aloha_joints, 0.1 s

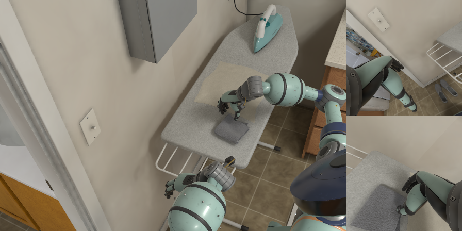R joints 32 75 -14 123 61 -90 49, 477 -413 941, -4 1 -100, 96 -27 -4, 46, tips 15 16 124, 21 77 126, 4 77 125, -12 78 121. L joints 122 32 -90 126 -95 90 -85, 427 52 1061, 0 0 -100, -100 0 0, 96, tips 15 12 123, 21 -106 124, 4 -106 125, -13 -107 122. Torso joints 303. Camera 117 577 2097, 36 -57 -74, -89 -45 -8
[2.137, 0.553, -1.574, 2.206, -1.666, 1.577, -1.490, 1.00, 0.015, 0.012, 0.123, 0.021, -0.106, 0.124, 0.004, -0.106, 0.125, -0.013, -0.107, 0.122, 0.556, 1.306, -0.250, 2.143, 1.058, -1.563, 0.849, 0.48, 0.015, 0.016, 0.124, 0.021, 0.077, 0.126, 0.004, 0.077, 0.125, -0.012, 0.078, 0.121, 0.303]

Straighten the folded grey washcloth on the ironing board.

[2.136, 0.553, -1.574, 2.205, -1.666, 1.577, -1.491, 1.00, 0.015, 0.012, 0.123, 0.021, -0.106, 0.124, 0.004, -0.106, 0.125, -0.013, -0.107, 0.122, 0.503, 1.316, -0.252, 2.149, 1.032, -1.515, 0.864, 0.48, 0.015, 0.016, 0.124, 0.021, 0.077, 0.126, 0.004, 0.077, 0.125, -0.012, 0.077, 0.121, 0.303]
